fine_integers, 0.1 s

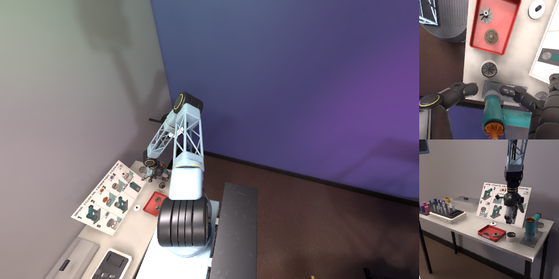R 464 -381 143, 0 0 -100, 100 5 0, 40, tips 0 -33 159, 30 122 159, 0 30 160, -30 124 158. Camera -43 125 1235, 15 -67 -73, -98 -21 0
46402,-38082,14257,21676,22722,-6,4046,0,-3341,15883,3034,12181,15926,0,3035,15970,-3034,12378,15787

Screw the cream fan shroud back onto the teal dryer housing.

46347,-37698,10759,21397,22962,-16,6146,0,-4593,17205,3034,12412,15761,0,4129,17147,-3034,12502,15646
